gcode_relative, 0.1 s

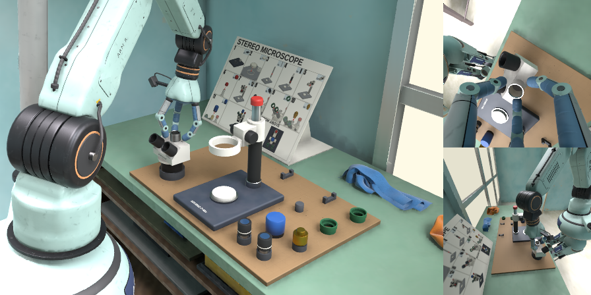R 237 420 132, -23 -10 -97, 89 37 -25, 41, tips 0 -29 146, 24 14 146, -24 14 146. Base. Camera 40 -801 701, 23 87 -44, 97 -25 1

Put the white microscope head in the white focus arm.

G91 G1 X0.1 Y0.2 Z-0.9 A0.0 B0.0 C0.0 S26.8
M100 (thumb) 0.0 5.7 -0.5
M100 (index) -4.0 -1.9 -0.6
M100 (middle) 4.9 -2.9 -0.6
